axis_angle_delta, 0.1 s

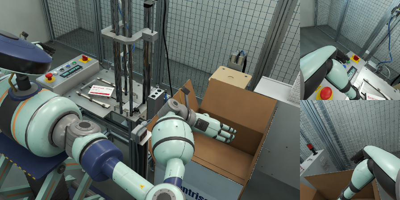R 407 -544 556, 78 -15 -61, -16 -99 3, 96, tips 15 -12 123, 21 106 124, 4 106 125, -13 107 122. L 466 430 494, 52 -61 -60, -69 -71 12, 96, tips 15 12 123, 21 -106 124, 4 -106 125, -13 -107 122. Camera -306 -691 1206, 66 41 -63, 55 -83 3

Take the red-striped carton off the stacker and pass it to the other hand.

right position: 0.1 0.1 -0.1
left position: 0.1 -0.1 0.0; rotation: -0.64 -0.62 -0.46 0.1
